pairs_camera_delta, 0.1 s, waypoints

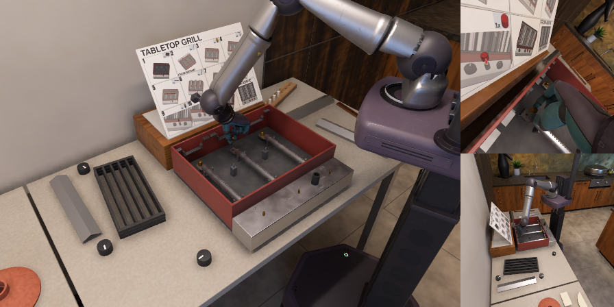R 10 -52 1236, -1 77 64, 64 -48 59, 2, tips 15 34 124, 16 58 126, 6 44 67, -10 42 60, -22 40 55. Base. Camera 833, 1 -77 -64

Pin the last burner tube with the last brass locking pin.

position x=+2 y=+10 z=+7 grip=-2 thumb thumb_x=+1 thumb_y=+6 thumb_z=-1 index index_x=+1 index_y=-6 index_z=-2 middle middle_x=+0 middle_y=-1 middle_z=+1 ring ring_x=+0 ring_y=+0 ring_z=+0 little little_x=+0 little_y=+0 little_z=+0 | base forward=+0 left=+0 turn_left=+0.0
